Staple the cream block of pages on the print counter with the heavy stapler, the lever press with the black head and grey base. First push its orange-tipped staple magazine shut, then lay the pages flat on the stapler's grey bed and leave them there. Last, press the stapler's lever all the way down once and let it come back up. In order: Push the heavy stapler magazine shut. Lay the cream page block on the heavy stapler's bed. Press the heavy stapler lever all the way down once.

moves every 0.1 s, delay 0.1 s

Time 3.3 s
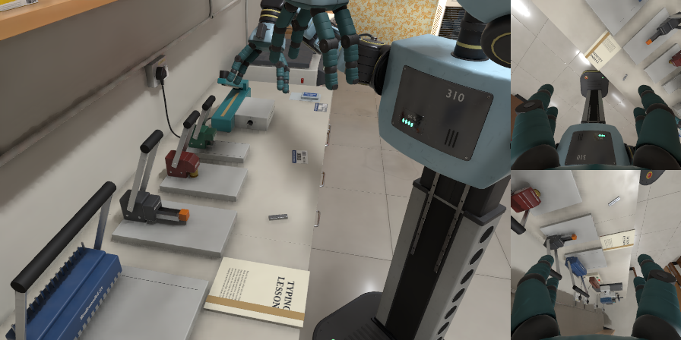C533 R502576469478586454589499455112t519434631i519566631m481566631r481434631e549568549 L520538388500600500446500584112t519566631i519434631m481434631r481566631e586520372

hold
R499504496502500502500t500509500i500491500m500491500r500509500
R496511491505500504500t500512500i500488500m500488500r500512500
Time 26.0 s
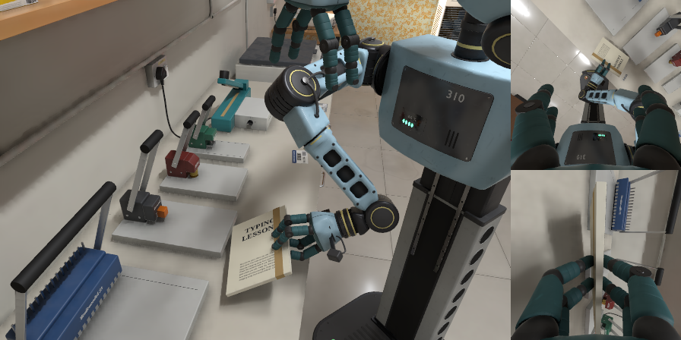C533 R509641404408540504460408502002t519492629i519511630m481510631r481492629e516568441 L520538388500600500446500584112t519566631i519434631m481434631r481566631e586520373

R452501551500512499500
R453505549501512499500
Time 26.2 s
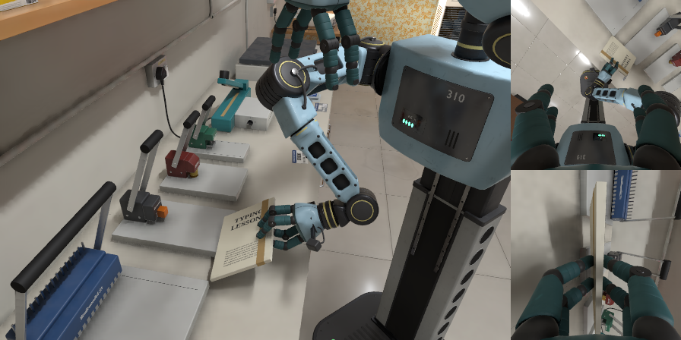C533 R501641412409541510459409505002t519492629i519511630m481510631r481492629e512565448 L520538388500600500446500584112t519566631i519434631m481434631r481566631e586520373

R459510543501510499500e481500537
R472517530t500508497i500479489r500515493e487509526
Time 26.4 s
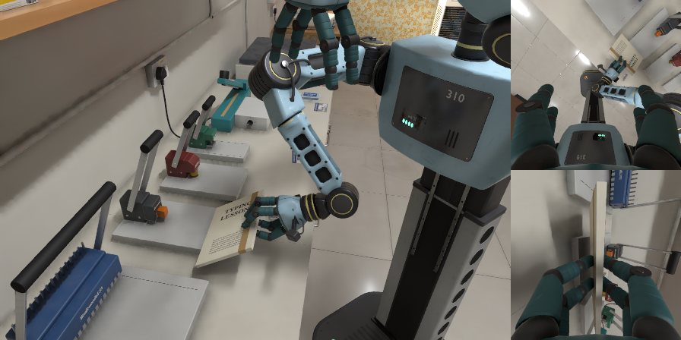C533 R493642420410542516459409507002t519492629i519511630m481510631r481492629e508564454 L520538388500600500446500584112t519566631i519434631m481434631r481566631e586520372

R484520518500504500500
R494519508
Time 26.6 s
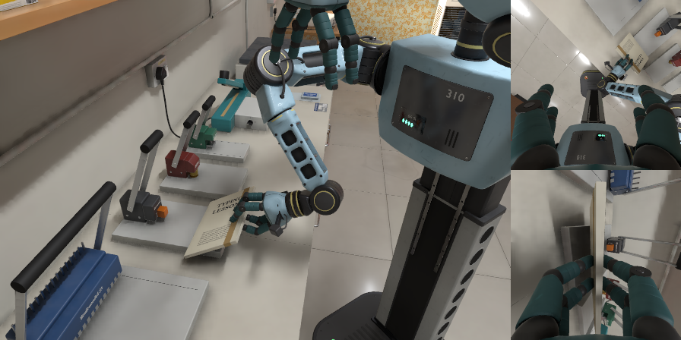C533 R488645425411542519459409509003t519492629i519510630m481510631r481492629e507567457 L520538388500600500446500584112t519566631i519434631m481434631r481566631e586520372

R499513503i500481489r500515493
Rt500508496i500483490m500481490r500515493
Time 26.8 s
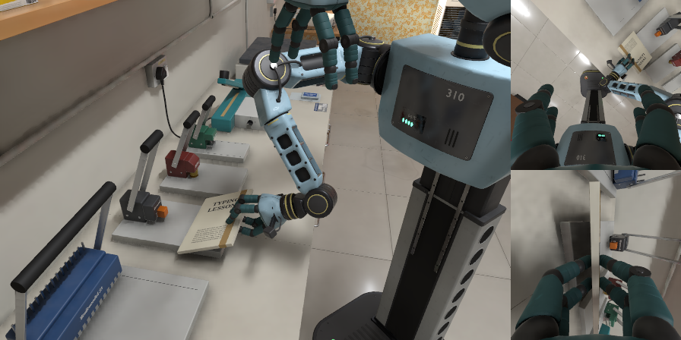C533 R487649427411542520459409509003t519491630i519509630m481509630r481491630e507569457 L520538388500600500446500584112t519566631i519434631m481434631r481566631e586520372

R501502500i500484491m500482490r500515493
Rm500483491
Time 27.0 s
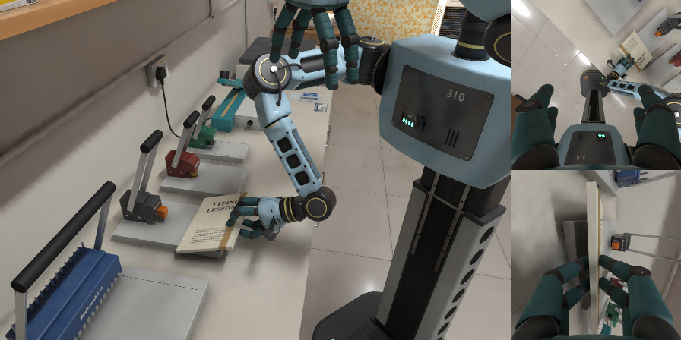C533 R487650427411542520459409509003t519490630i519509630m481509630r481490630e507569457 L520538388500600500446500584112t519566631i519434631m481434631r481566631e586520372

Rt500510496i500483491m500482490r500516492
Rt500511495i500481490m500480489r500518491
Rt500510496i500483491m500481490r500517492
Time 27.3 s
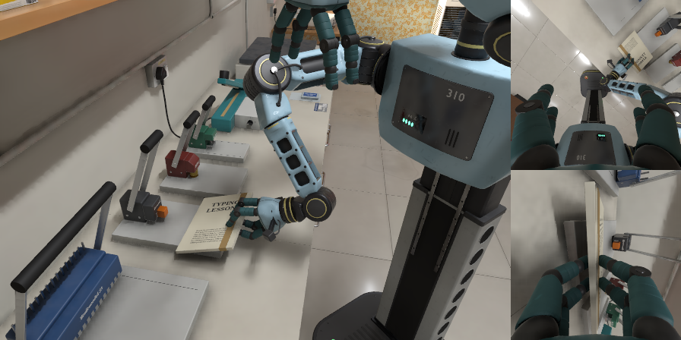C533 R487650427411542520459409509003t519490630i519509630m481509630r481490630e507569457 L520538388500600500446500584112t519566631i519434631m481434631r481566631e586520372

R500501500500499498500t500505498i500492496m500491496r500508497
R499502501499499496500t500499500i500501500m500501500r500499500
R496506502498500491500t500497500i500503500m500503500r500497500
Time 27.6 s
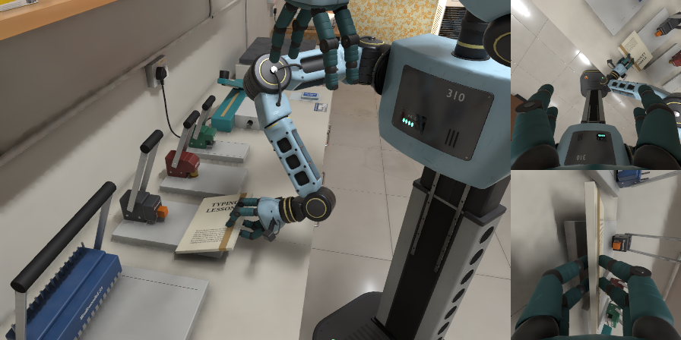C533 R486650427412543519458410509004t519489630i519510630m481510630r481489630e507569457 L520538388500600500446500584112t519566631i519434631m481434631r481566631e586520372

R494509503497500486500t500496500i500504500m500505500r500496500
R496511503496500483500t500486500i500514500m500515500r500487500e491495528
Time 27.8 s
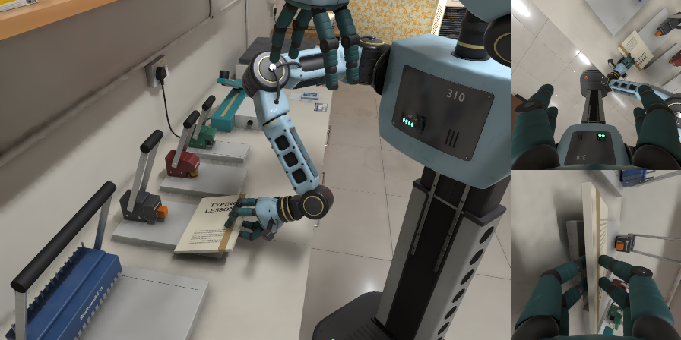C533 R485652427415549519452413510009t519487630i519512630m481512630r481487630e506568460 L520538388500600500446500584112t519566631i519434631m481434631r481566631e586520372

R501511502495500482500t500478500i500519501m500520501r500478500e491501531
R513508500496500484500t500477500i500517501r500477499e493505526
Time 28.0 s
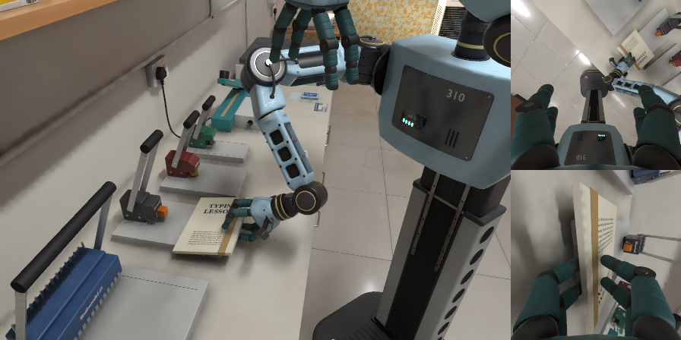C533 R485654427421558518443419512028t519476630i519520630m481521631r481478631e504567465 L520538388500600500446500584112t519566631i519434631m481434631r481566631e586520372

R525504498497500487500t500489501r500481499
R529497499497500487500t500500501r500488498
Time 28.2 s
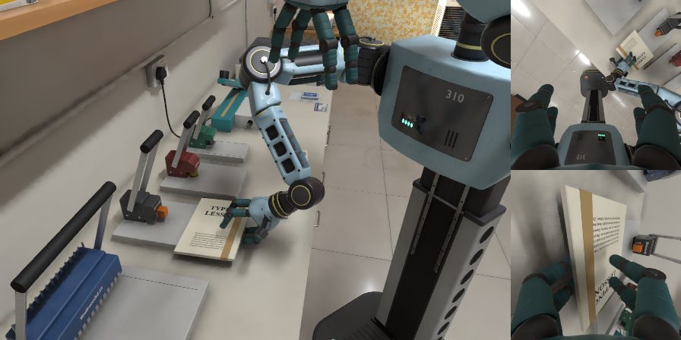C533 R488655427426565517437424514049t519464631i519529631m481530631r481464630e503568468 L520538388500600500446500584112t519566631i519434631m481434631r481566631e586520373

R524490502496500484500t500503501i500499500m500499500r500499500
R509487506496500483500t500508499i500490498m500489498r500515499e495487536
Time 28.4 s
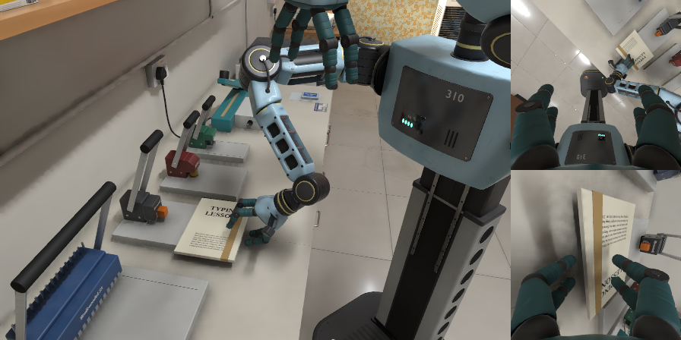C533 R493655427431571515431429515047t519467631i519530631m481531631r481460630e503567471 L520538388500600500446500584112t519566631i519434631m481434631r481566631e586520373

R493487508496500484500t500502500i500501500m500501500r500506501e496493544
R478491509497500489500r500505501e498497540
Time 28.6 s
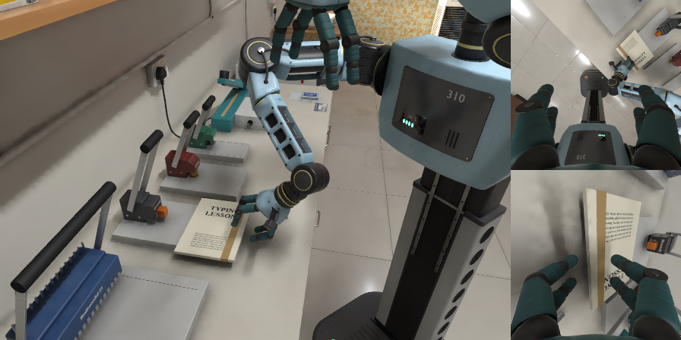C533 R493653428438578514424437517039t519470631i519525630m481525630r481469630e502565478 L520538388500600500446500584112t519566631i519434631m481434631r481566631e586520372

R470494509498500493500r500500501
R467496508t500499500e500501527
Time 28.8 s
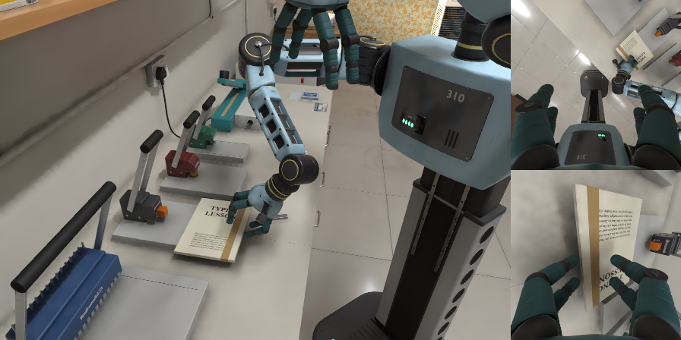C533 R488652430443581512421441518045t519469631i519530631m481530631r481468631e502565484 L520538388500600500446500584112t519566631i519434631m481434631r481566631e586520373

R466496508e501505523
R466498508e501507519
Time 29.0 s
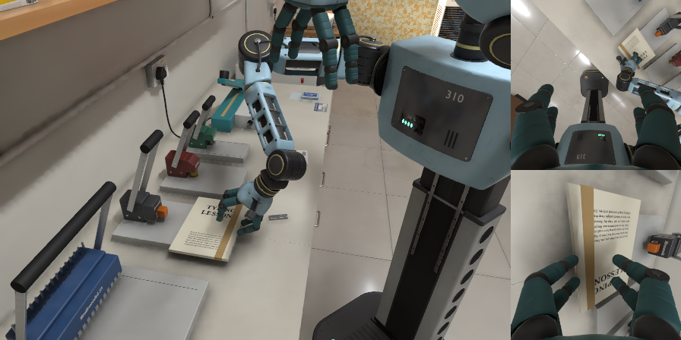C533 R483651431444582512420442518046t519469631i519531631m481531631r481468631e502565488 L520538388500600500446500584112t519566631i519434631m481434631r481566631e586520372

R466500509
R470501508
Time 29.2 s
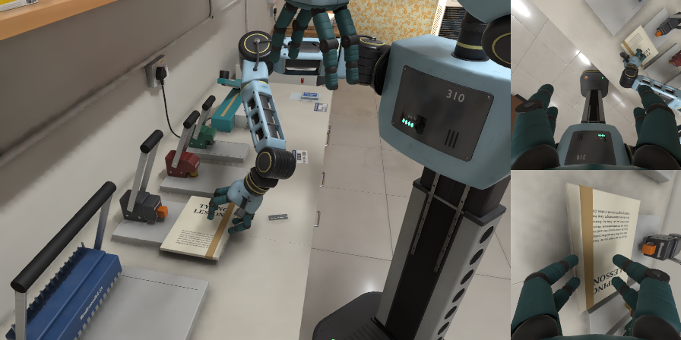C533 R477651432444582512420443518046t519469631i519531631m481531631r481468631e502566491 L520538388500600500446500584112t519566631i519434631m481434631r481566631e586520373

R476501506
R484501504t500499500
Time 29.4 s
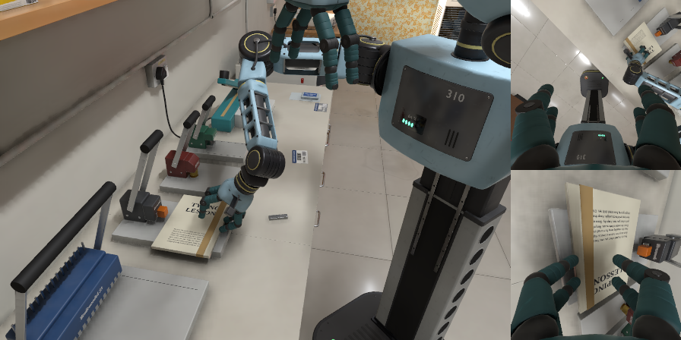C533 R472651434444582512420442518046t519469631i519531631m481531631r481469631e502566492 L520538388500600500446500584112t519566631i519434631m481434631r481566631e586520373

R490501502
hold
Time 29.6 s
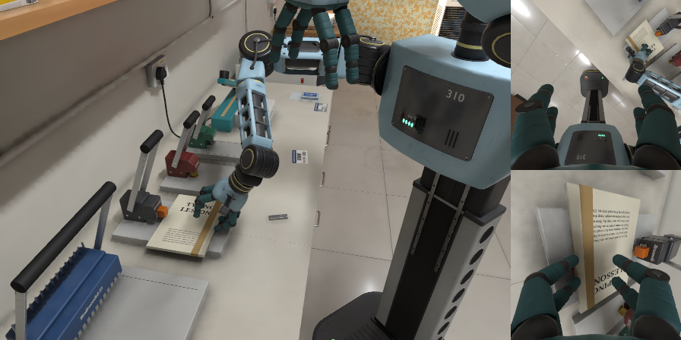C533 R470651434444582512420442518046t519469631i519531631m481531631r481469631e502566493 L520538388500600500446500584112t519566631i519434631m481434631r481566631e586520373

hold
hold
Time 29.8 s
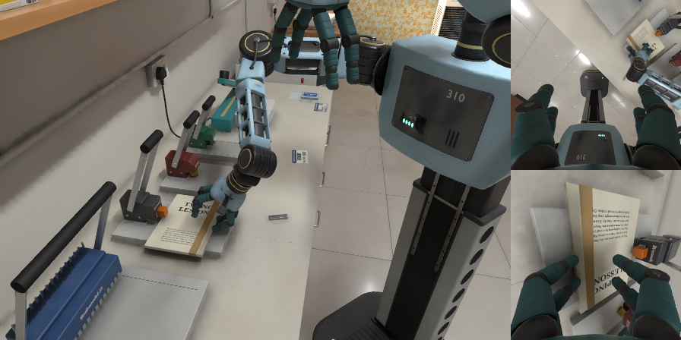C533 R470651434444582512420442518046t519469631i519531631m481531631r481469631e502566493 L520538388500600500446500584112t519566631i519434631m481434631r481566631e586520373

R500495500r500499501
R501487500t500498501
R501470499
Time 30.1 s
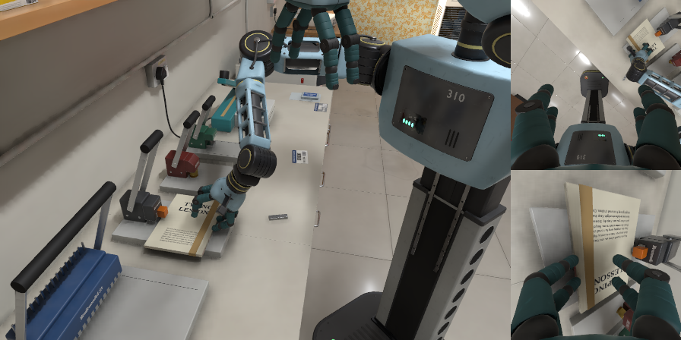C533 R469651434444582512420442518046t519469631i519531631m481531631r481468631e502566493 L520538388500600500446500584112t519566631i519434631m481434631r481566631e586520373

R501453500501500501500t500500501
R499439500t500501499
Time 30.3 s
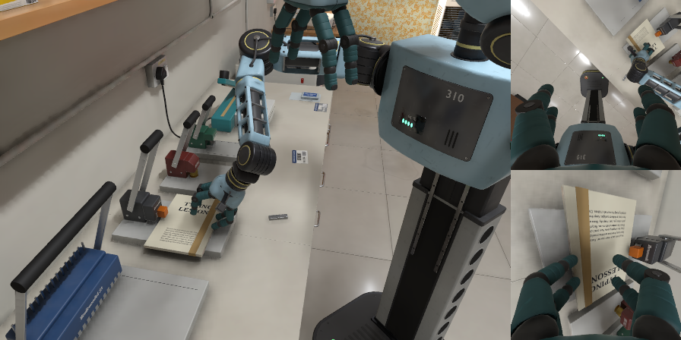C533 R469646434444582512420442518048t519467632i519531631m481531631r481468632e503563495 L520538388500600500446500584112t519566631i519434631m481434631r481566631e586520373

R497432501500500499500t500501499r500500499
R496429502500500498500
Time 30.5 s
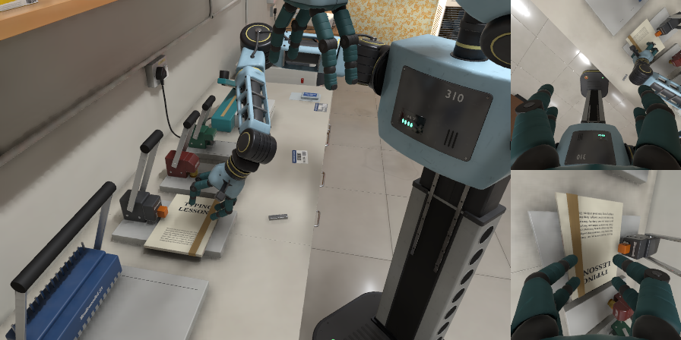C533 R469636434443581512421442517047t519468631i519531631m481531631r481468632e504559498 L520538388500600500446500584112t519566631i519434631m481434631r481566631e586520372

R495428503500500497500
R493428502500500497500e509474511
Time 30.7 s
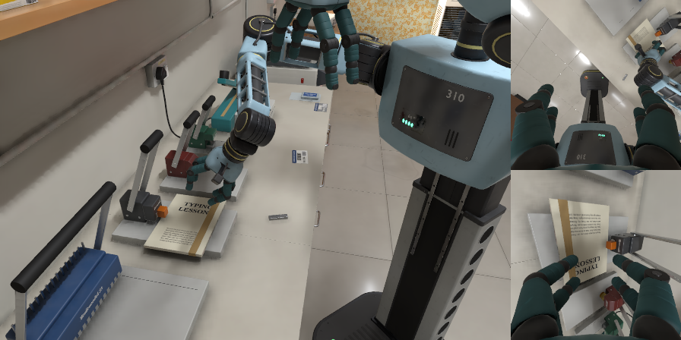C533 R468624435444582512420443517047t519468631i519531631m481531631r481468631e505555502 L520538388500600500446500584112t519566631i519434631m481434631r481566631e586520373

R489429501500500497500
R480435503500501497500
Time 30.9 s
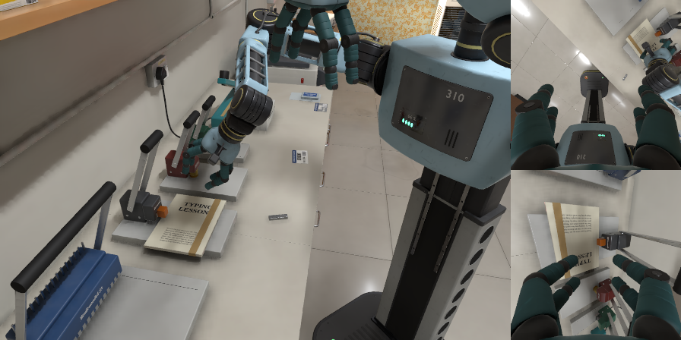C533 R466613435446583511419445517047t519468631i519531631m481532631r481468631e507551504 L520538388500600500446500584112t519566631i519434631m481434631r481566631e586520373

R471443506
R460458509
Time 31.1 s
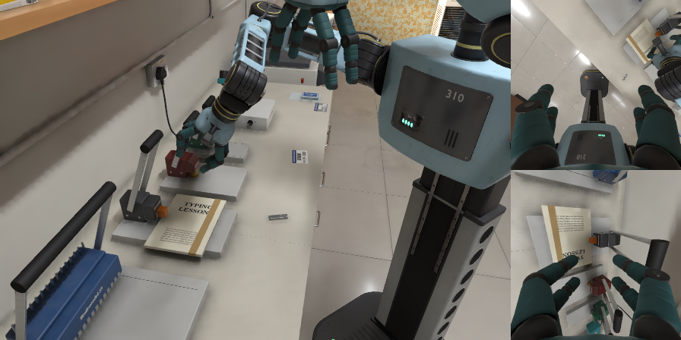C533 R463602435447584511418446518047t519468631i519531631m481532631r481468631e508549504 L520538388500600500446500584112t519566631i519434631m481434631r481566631e586520373

R455472511500500500500
R460484510
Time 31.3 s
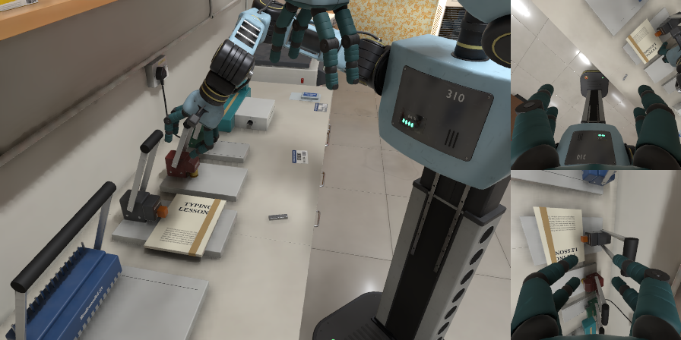C533 R456595437448585512417447518047t519468631i519531631m481532631r481468631e508548504 L520538388500600500446500584112t519566631i519434631m481434631r481566631e586520373

R471491507
R485496504
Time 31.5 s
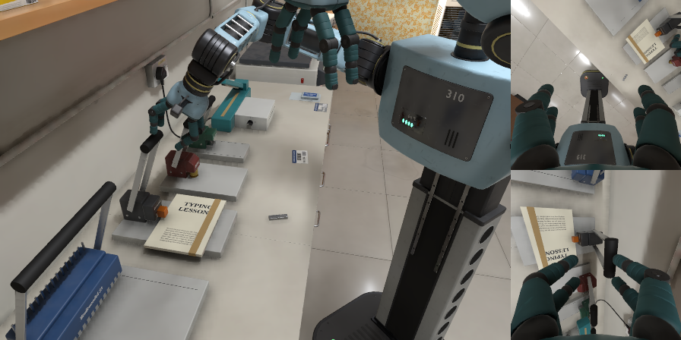C533 R449593439449585511417447518047t519468631i519531631m481532631r481468631e508548503 L520538388500600500446500584112t519566631i519434631m481434631r481566631e586520373

R495498501
hold
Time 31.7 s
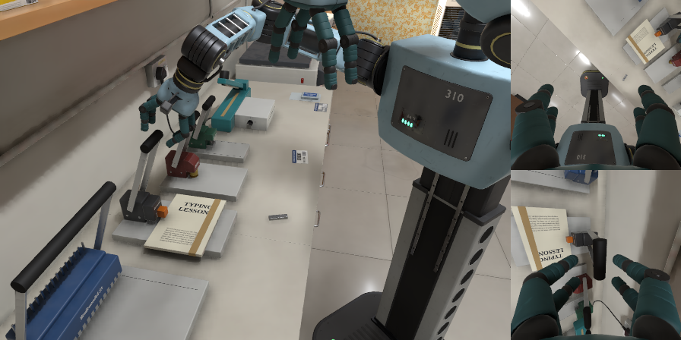C533 R446593439448585511417447518047t519468631i519531631m481532631r481468631e508548503 L520538388500600500446500584112t519566631i519434631m481434631r481566631e586520372

hold
hold
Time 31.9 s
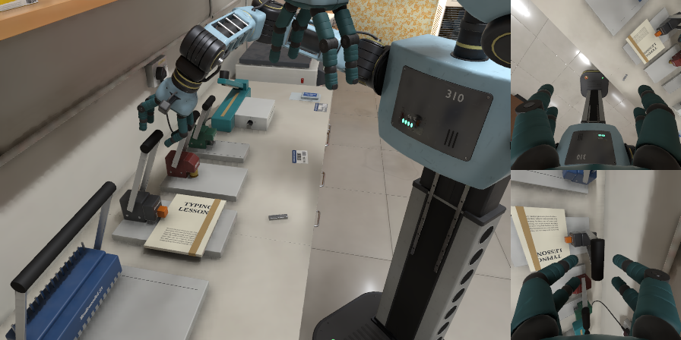C533 R446593439448585511417447518047t519468631i519531631m481532631r481468631e508548503 L520538388500600500446500584112t519566631i519434631m481434631r481566631e586520372

hold
hold
hold
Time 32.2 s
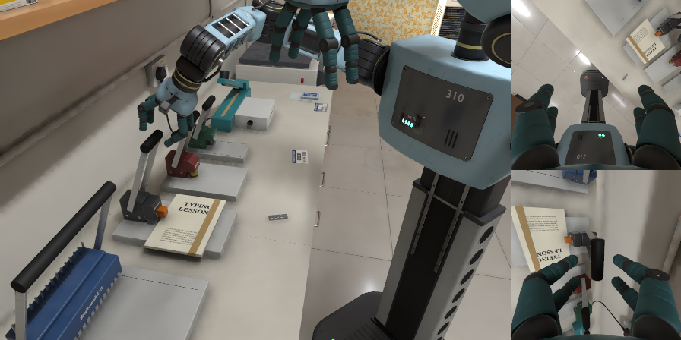C533 R446593439448585511417447518047t519468631i519531631m481532631r481468631e508548503 L520538388500600500446500584112t519566631i519434631m481434631r481566631e586520373

R503499499
hold
hold
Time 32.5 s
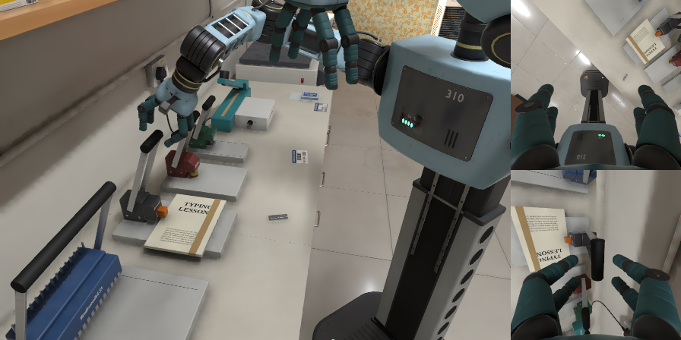C533 R446593439448585511417447518047t519468631i519531631m481532631r481468631e508548503 L520538388500600500446500584112t519566631i519434631m481434631r481566631e586520372

R502499499
hold
hold
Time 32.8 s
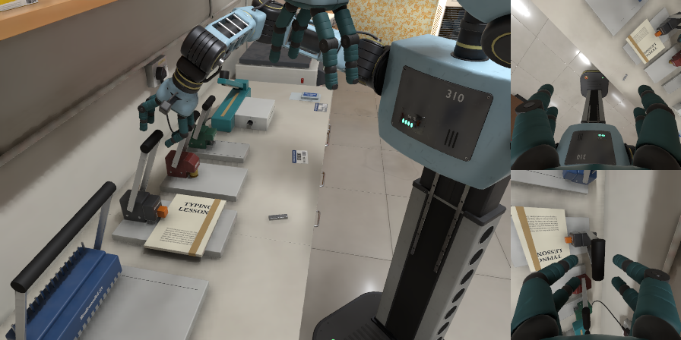C533 R446593439448584511417447518047t519468631i519531631m481532631r481468631e508548503 L520538388500600500446500584112t519566631i519434631m481434631r481566631e586520373

R499504500
R495510501
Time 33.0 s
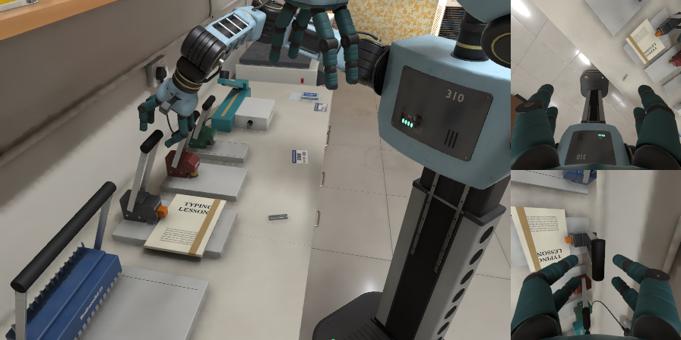C533 R446593439448584511417447518047t519468631i519531631m481532631r481468631e508548503 L520538388500600500446500584112t519566631i519434631m481434631r481566631e586520373

R487524503
R481536504
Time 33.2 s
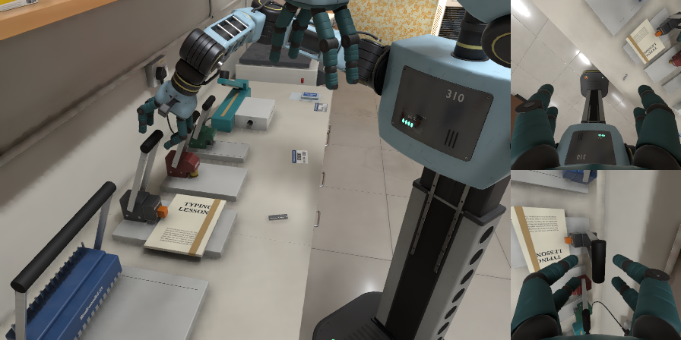C533 R445596439448585511417447518047t519468631i519531631m481532631r481468631e507549502 L520538388500600500446500584112t519566631i519434631m481434631r481566631e586520373

R480545504500500501500
R486548502500500503500
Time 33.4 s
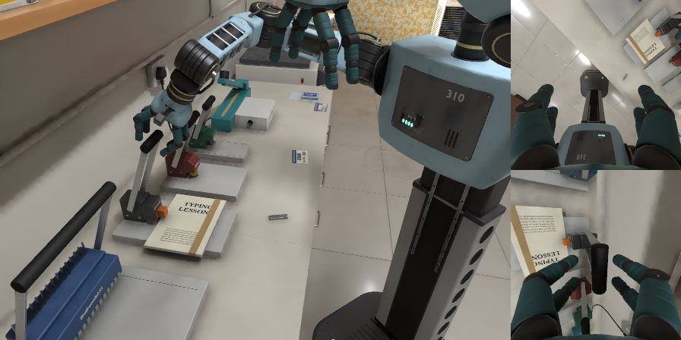C533 R441603440448585512417447518047t519468631i519531631m481532631r481468631e506552501 L520538388500600500446500584112t519566631i519434631m481434631r481566631e586520373

R505544498502500508500e497511498
R525538494503500514500
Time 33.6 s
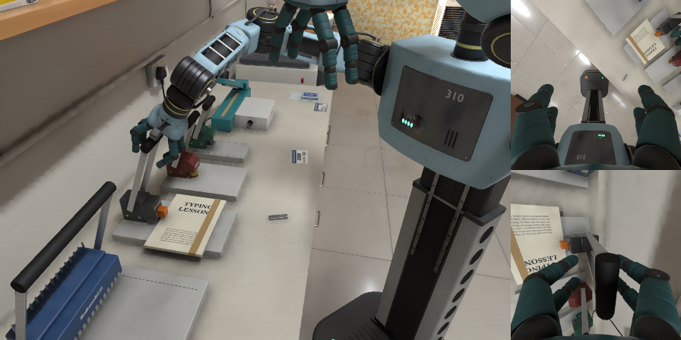C533 R439611440446583512419444518047t519468631i519531631m481532631r481468631e505554500 L520538388500600500446500584112t519566631i519434631m481434631r481566631e586520372

R539535492504500519500
R542536492505500522500
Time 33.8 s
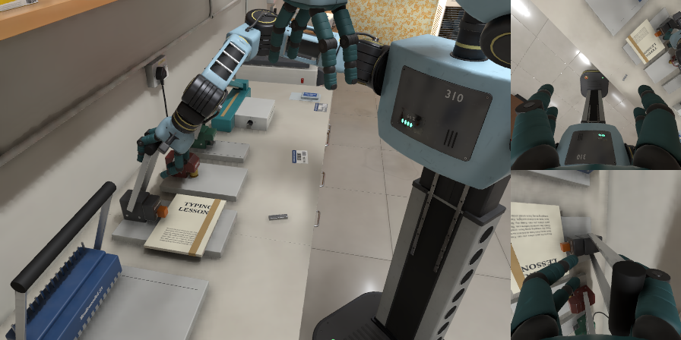C533 R445616439438577514425436517047t519468631i519532631m481532631r481468631e505555501 L520538388500600500446500584112t519566631i519434631m481434631r481566631e586520372

R538540493505500523500m500499500
R532542494505499522500
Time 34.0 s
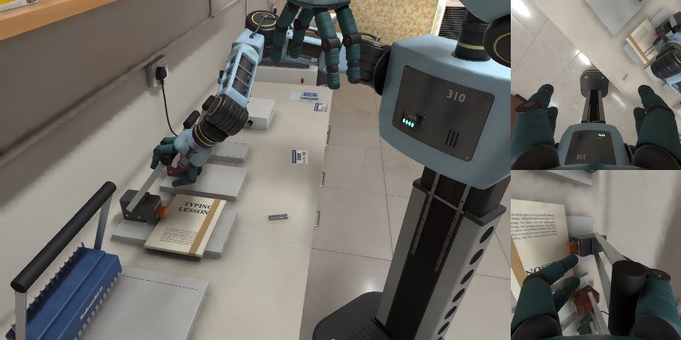C533 R451622438428568517434426514048t519468631i519532631m481532631r481468631e504557499 L521538388500600500446500584112t519566631i519434631m481434631r481566631e586520373

R526542495504499521500i500500501
R522540496504499519500
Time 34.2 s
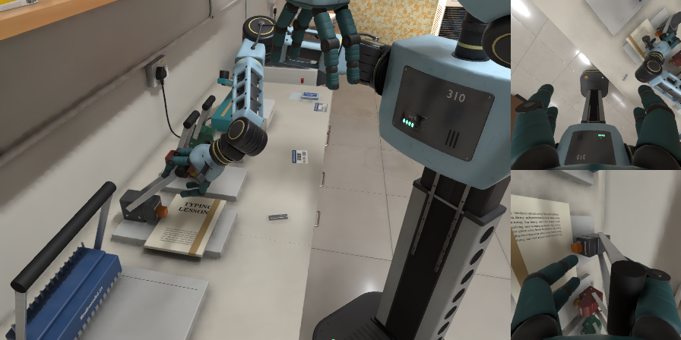C533 R455629437420558518443418512048t519468631i519532631m481532631r481468631e503560494 L520538388500600500446500584112t519566631i519434631m481434631r481566631e586520373

R519539496504500519500i500499501
R515537497504500518500m500498500
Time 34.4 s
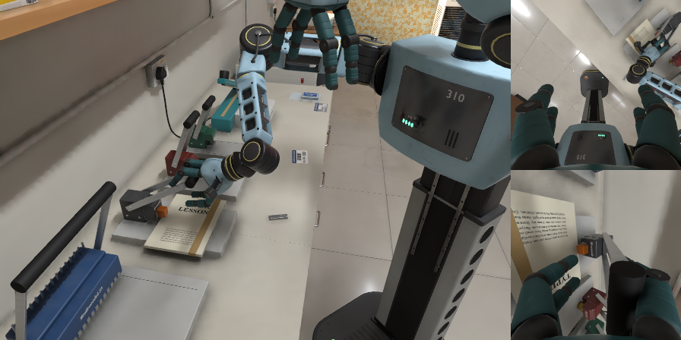C533 R458635436415549519452413510048t519468631i519532631m481532631r481468631e502564489 L520538388500600500446500584112t519566631i519434631m481434631r481566631e586520373

R511533497503500516500
R508527498502499512500
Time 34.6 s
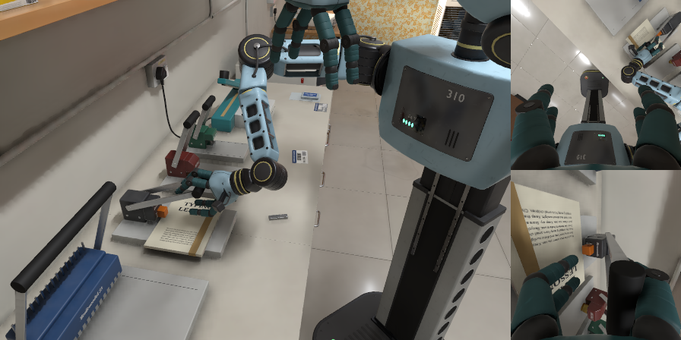C533 R460640436411540520461408509048t519468631i519532632m481531631r481468631e502569483 L520538388500600500446500584112t519566631i519434631m481434631r481566631e586520373

R505520499502499509500
R503513500i500499499
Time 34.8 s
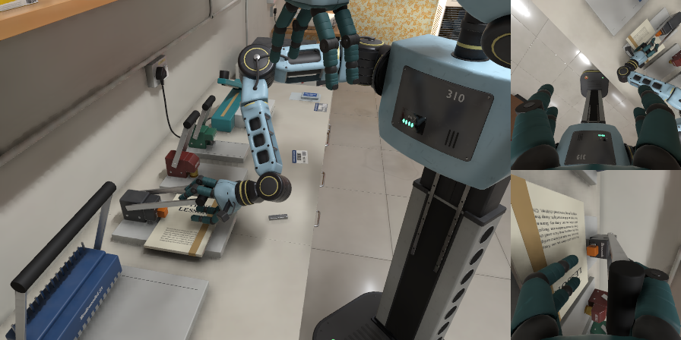C533 R461644436408535520466406508047t519468631i519532632m481531631r481468631e502573480 L520538388500600500446500584112t519566631i519434631m481434631r481566631e586520373

R502506500501500503500
Rm500499500
